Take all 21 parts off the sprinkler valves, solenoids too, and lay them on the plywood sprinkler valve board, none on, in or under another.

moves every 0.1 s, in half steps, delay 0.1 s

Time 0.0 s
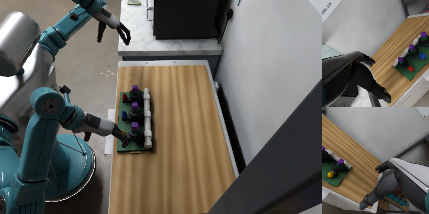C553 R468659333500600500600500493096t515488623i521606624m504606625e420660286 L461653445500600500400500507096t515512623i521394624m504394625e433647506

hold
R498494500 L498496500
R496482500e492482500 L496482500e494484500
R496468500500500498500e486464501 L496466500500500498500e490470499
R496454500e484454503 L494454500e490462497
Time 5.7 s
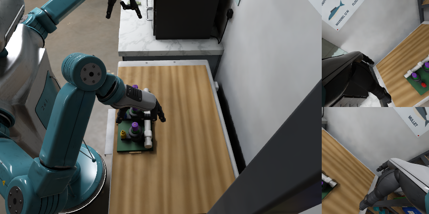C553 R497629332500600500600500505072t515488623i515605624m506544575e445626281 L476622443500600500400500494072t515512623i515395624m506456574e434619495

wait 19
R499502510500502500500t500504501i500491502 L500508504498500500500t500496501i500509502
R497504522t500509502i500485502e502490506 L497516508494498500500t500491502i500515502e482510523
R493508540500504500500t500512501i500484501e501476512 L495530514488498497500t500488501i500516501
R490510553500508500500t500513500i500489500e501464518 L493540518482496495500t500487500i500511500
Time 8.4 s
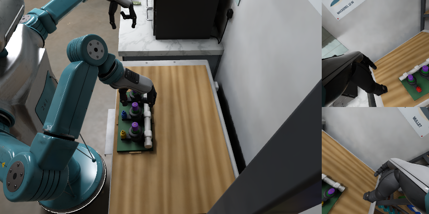C553 R494633351500600500600500496037t515508625i515578626m506544575e447617288 L474637448505598479401503489038t515492625i515422626m506456574e424630508

R483532605500516500500t500510500i500495500e519462581 L495584520466494494500t500490500i500504500
R483536603502514500500t499500500i500498500e516466587 L497586516466492494500t500493499i501511498m500500499
R483538601502514498500t500508499i501487498m500500498e516478589 L497586510466492494500t500501500i500502500m499500500
R481542601500514498500t500501500i500498500m500500499 L498586504466494494500t500499500m499500500
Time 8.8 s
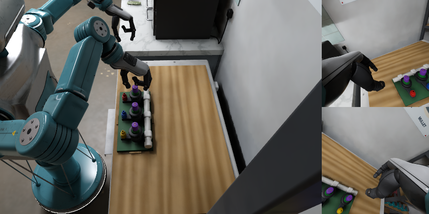C553 R491640374500600500599500485026t515517625i515573626m506544575e451608305 L474655451510590457401503483022t515480624i516431625m506456574e405642519

R483546599500514500500t500505500e511494601 L500586498468494492500m500500501
R486552597500516500500t500502500m500500501e501492600 L505586490468492492500
R486556593502516500500e499502600 L507584480466492492500
R486560589502514500500e503524600 L510582475466492492500
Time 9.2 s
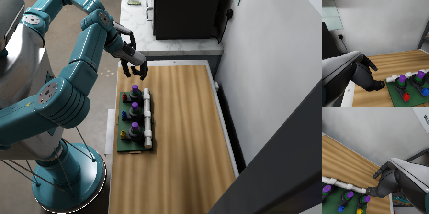C553 R488651395500600500596500473020t515522624i515571626m506544574e453606327 L474673449517576438403504478024t515480624i515427626m506456575e389645522

R487568581500514498500e506544593 L512576465468494494500
R487572573500514498500 L515570457468494494500
R490572557502512498500 L515560455470494494500
R493570544502510500500 L515548455474494494500
